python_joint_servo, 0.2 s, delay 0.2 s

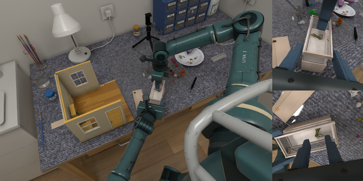R joints 2 109 -20 114 102 -66 14, 337 -457 108, 1 1 -100, 6 -100 -1, 30. L joints 66 -19 -98 71 48 -20 22, 330 -376 84, 8 -90 -44, -100 -8 0, 61. Torso joints 305. Camera 198 72 810, 27 -52 -81, -93 -36 -7
right.servo_j([0.039, 1.905, -0.352, 1.989, 1.774, -1.149, 0.251])
right.gripper.move(0.030)
left.servo_j([1.157, -0.337, -1.709, 1.235, 0.846, -0.356, 0.388])
left.gripper.move(0.061)
torso.move(0.305)

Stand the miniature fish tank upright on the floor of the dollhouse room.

right.servo_j([0.016, 1.974, -0.332, 1.997, 1.841, -1.128, 0.752])
right.gripper.move(0.080)
left.servo_j([1.156, -0.323, -1.701, 1.258, 0.834, -0.367, 0.394])
left.gripper.move(0.081)
